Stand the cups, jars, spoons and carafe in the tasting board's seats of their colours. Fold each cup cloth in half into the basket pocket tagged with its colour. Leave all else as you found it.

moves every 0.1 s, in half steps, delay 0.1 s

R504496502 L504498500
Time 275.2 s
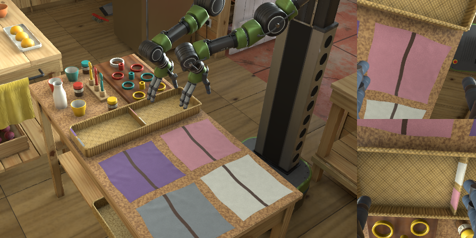C538 R494761633500600500427500432126t500425646i512574647m488574647e540675676 L528751609500600500573500568126t500575645i512426647m488426647e594667620

R502496500498496502500 L510498499498496504500
R498496498495490506500 L520498496495488508500
R496496498493484509500 L531500491493480511500
R496492498493480513500 L539498485490474517500
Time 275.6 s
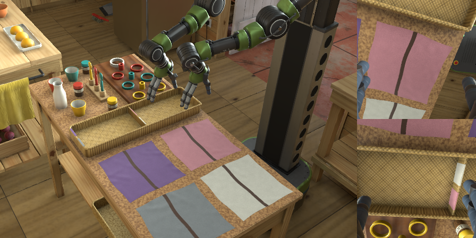C538 R493761632499600499429498430126t500425646i512574647m488574647e541675677 L529751609498600499571502571126t500575645i512426647m488426647e597670621

R496490500492476517500 L544498482488470521500
R494488499490474519500 L550498482488466523500
R494488499492472519500 L550498480490464525500
R492490499492470517500 L550498480492464525500
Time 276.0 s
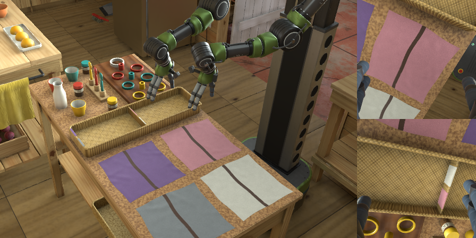C538 R492760632491599494439489421126t500425646i512574647m488574647e546681680 L535751605488599492557514581126t500575645i512426647m488426647e612684624

R494490499495470516500 L550498478494462526500
R494488499497470512500 L550498478496462524500
R498486502501470510500 L552498479498462522500
R498484504503468508500 L552496481500462518500
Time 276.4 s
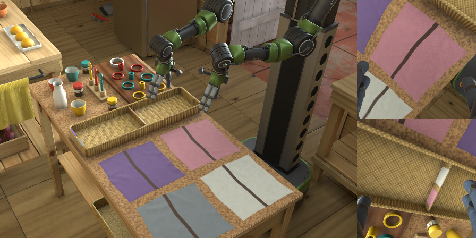C538 R490758632484598489454483413126t500425646i512574647m488574647e551685683 L542751602477596485536523590126t500575645i512426647m488426647e628693627

R499482506505468507500 L552496481505462514500
R499478506506468505500 L550496482507462511500
R500474504506466505500 L550498482509462509500
R502472504506464505500 L550498482509464507500
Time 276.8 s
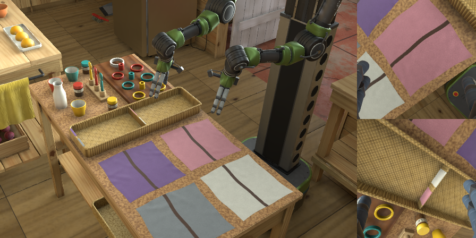C538 R489755632483598488471484406126t500425646i512574647m488574647e553686684 L550751598473595482515523596126t500575645i512426647m488426647e639698629

R501470506508464505500 L554496483512462505500
R503468506507462507500 L556494483512462505500
R503464506507462507500 L556492483512462505500
R503464506507462507500 L556490483512462505500
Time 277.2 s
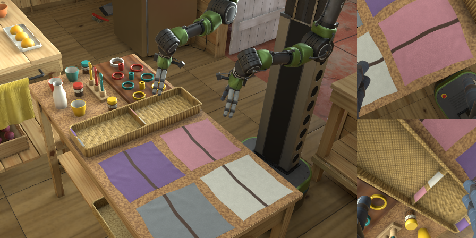C538 R489750633483598488492487401126t500425646i512574647m488574647e556688686 L558750595474595482494517598126t500575645i512426647m488426647e648700632

R503462506508462505500 L556490483514460505500
R501462506508462505500 L558490485514460503500
R503462508508462505500 L558490485514460503500
R503462508506460505500 L555488487512460503500
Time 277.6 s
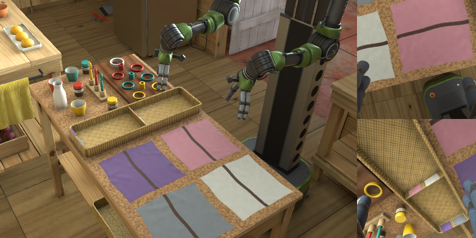C538 R490745634483598489513491401126t500425646i512574647m488574647e558690688 L567749592475596484472509596126t500575645i512426647m488426647e655701635

R503460508506460505500 L557488487512458503500
R503460508506462505500 L557486489512458501500
R503460508507462507500 L557486491512458501500
R503460506507464507500 L555486493512460501500
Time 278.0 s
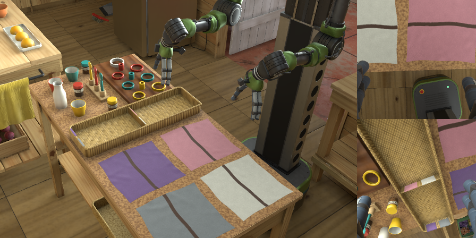C538 R490739635483598488534494406126t500425646i512574647m488574647e561692690 L576747590478596485451502587126t500575645i512426647m488426647e661702639

R503462508508464505500 L553486495512460501500
R503462508506464505500 L552486499512460501500
R505462510506464505500 L552484501510460501500
R507464511506466505500 L550484500510460501500
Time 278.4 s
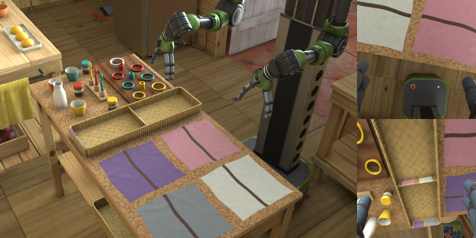C538 R490733636483598488553499415126t500425646i512574647m488574647e564693692 L584745589480597487433496574126t500575645i512426647m488426647e667702644

R509464513508466503500 L550482502510458501500
R509462513508464501500 L548482504510458501500
R509460515510464501500 L547480508510458499500
R511458517510464499500 L547478512510458499500
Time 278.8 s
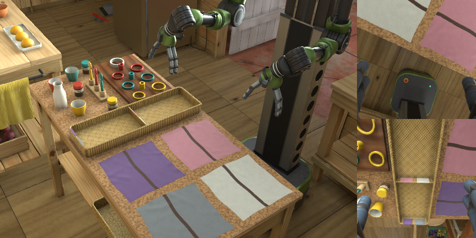C538 R491727637484598489568503427126t500425646i512574647m488574647e566695694 L592742589483598489418492556126t500575645i512426647m488426647e671701650

R512458519510464497500 L549476514510456499500
R512456519510462495500 L551474517510454497500
R512456521510462495500 L551472519510454497500
R512458521510464495500 L549470516510454497500
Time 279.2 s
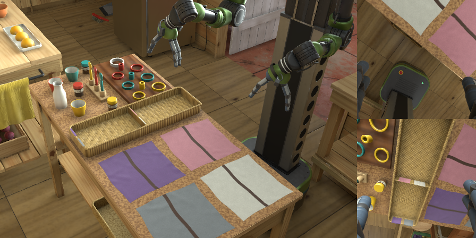C538 R493720640488599492582505443126t500425646i512574647m488574647e567696696 L600738591486599491407490534126t500575645i512426647m488426647e676700656

R512460519509466493500 L549472516510454497500
R513462517509466493500 L547472518510456497500
R513462517509468493500 L545474516508458497500
R513462517509470493500 L541474516507460495500
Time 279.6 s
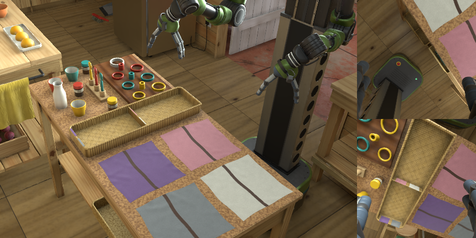C538 R495714643493600495591504460126t500425646i512574647m488574647e567696697 L608734593490599494401490509126t500575645i512426647m488426647e680698663

R513466517509472493500 L539476516507462495500
R511468515507474493500 L535478515506466497500
R509472513505478494500 L533480513506470497500
R509476511505480494500 L529480511504474496500
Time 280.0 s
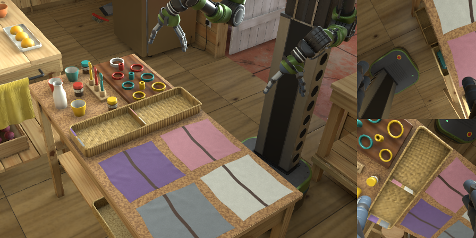C538 R497709645497600499597502475126t500425646i512574647m488574647e566696697 L614730595493600496401493489126t500575645i512426647m488426647e683696668

R507482509502486496500 L521484508502480498500
L514490505
hold
hold
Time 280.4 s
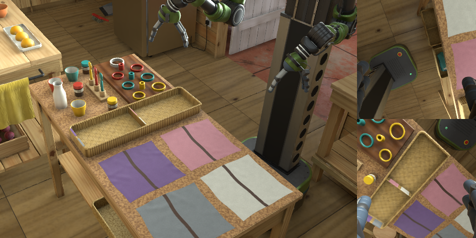C538 R498706646500600500598500482126t500425646i512574647m488574647e566695697 L617728596494600497403494478126t500575645i512426647m488426647e685694671

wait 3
R502498502 L504500504
R504496502
hold
hold
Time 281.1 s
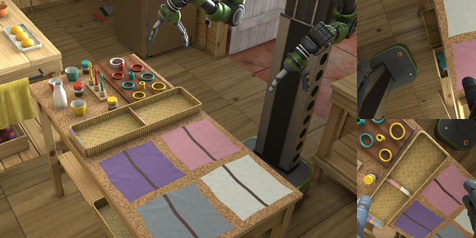C538 R498706646500600500598500482126t500425646i512574647m488574647e566695697 L617728596495600497403494478126t500575645i512426647m488426647e685694671

L502498502
hold
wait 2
B502497499
B506490497
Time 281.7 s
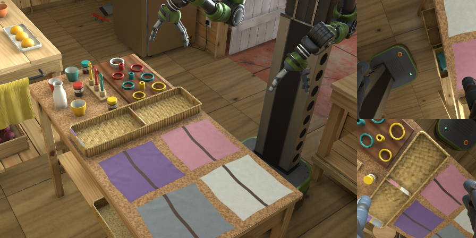C538 R498706646500600500598500482126t500425646i512574647m488574647e566695697 L617728597495600497403494478126t500575645i512426647m488426647e685694671

B512481494
L494498503500500498500 B519471491
B525462489
R488506505 B529455487
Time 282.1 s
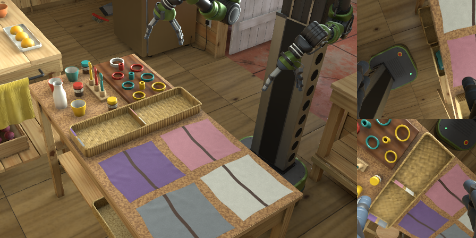C538 R491705651499600500598501480126t500425646i512574647m488574647e557695700 L609728599494600497402494479126t500575645i512426647m488426647e676694673

R492504503 B532450485
L500500502 B534446484
B535444483
B536444483
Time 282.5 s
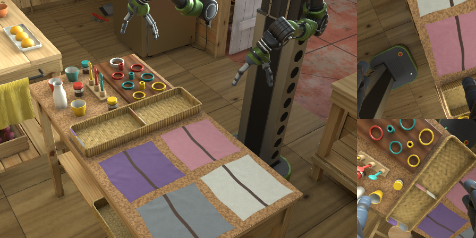C538 R463706664500600500597500476126t500425646i512574647m488574647e533695710 L579728607495600497401495484126t500575645i512426647m488426647e651694677

B535445483
B533448484
B529453486
B526460488
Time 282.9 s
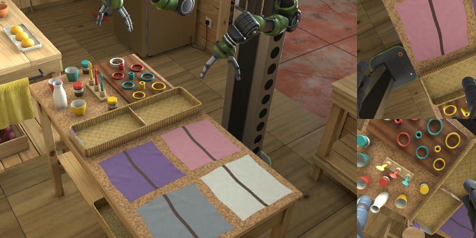C538 R434706680500600500596500471126t500425646i512574647m488574647e507696723 L547728617495600498401495489126t500575645i512426647m488426647e623694684

B521468490
B515477493
B508487496
hold
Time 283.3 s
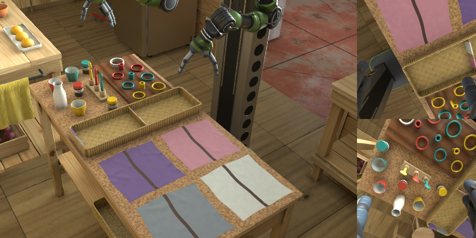C538 R417706691500600500595500468126t500425646i512574647m488574647e492696731 L528728625495600498400495492126t500575645i512426647m488426647e606694689

hold
hold
hold
hold
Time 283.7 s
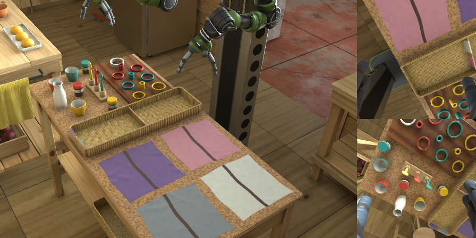C538 R417706691499600500595501468126t500425646i512574647m488574647e491696732 L528728625495600498400494492126t500575645i512426647m488426647e605694690

hold
hold
hold
hold
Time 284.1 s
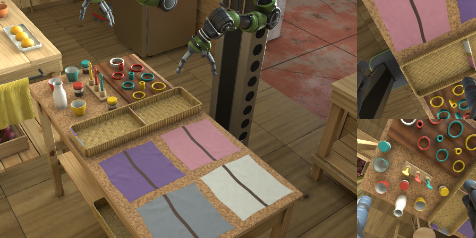C538 R416706691500600500595500468126t500425646i512574647m488574647e491695732 L527728625495600498400495492126t500575645i512426647m488426647e605694689

hold
hold
hold
hold
